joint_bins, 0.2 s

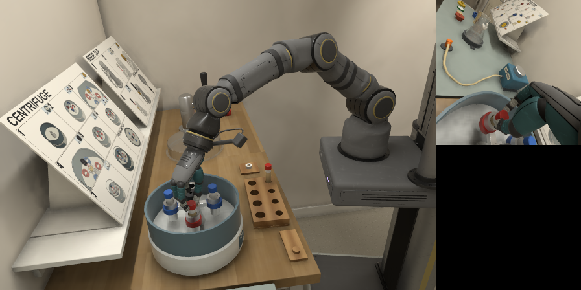R joints -25 43 22 63 -4 41 -18, 508 410 156, 1 1 -100, 54 84 1, 7, tips 13 25 105, 13 51 106, 6 38 53. Torso joints 529. Base. Camera 339 905 563, 17 -87 -47, -99 -15 -9

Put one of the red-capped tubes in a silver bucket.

128 128 128 128 128 128 128 0 127 123 129 127 132 129 128 128 128 128 128 128 128
